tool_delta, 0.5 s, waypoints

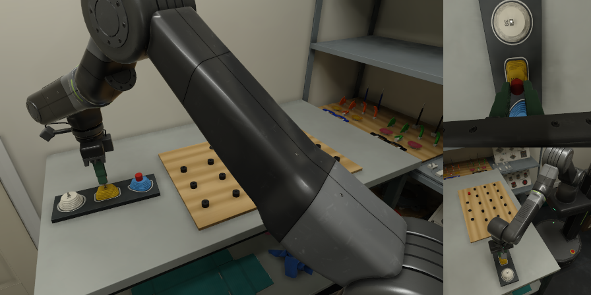R -322 446 595, 0 100 0, -37 0 93, 19. Base. Camera 519, -1 52 85, 100 2 0

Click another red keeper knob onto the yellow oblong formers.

R499500507500500500492 B500500500
